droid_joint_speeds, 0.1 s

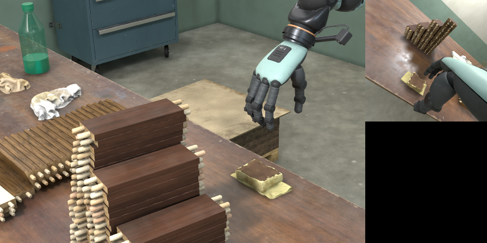R joints 5 -14 111 10 -62 -2, 370 -44 131, -5 1 -100, 97 -23 -5, 72, tips 15 3 124, 24 90 126, 5 90 126, -15 91 122, -37 90 109. Torso joints 472. Base. Camera 1311 494 638, -69 -58 -43, -63 78 -4

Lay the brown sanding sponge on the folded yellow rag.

[-0.11, -0.20, 0.36, 0.22, -0.15, -0.12, 0.25, 0.000, 0.000, 0.000, 0.000, 0.000, 0.000, 0.000, 0.000, 0.000, 0.000, 0.000, 0.000, 0.000, 0.000, 0.000, 0.000, 0.000, 0.000, 0.00]
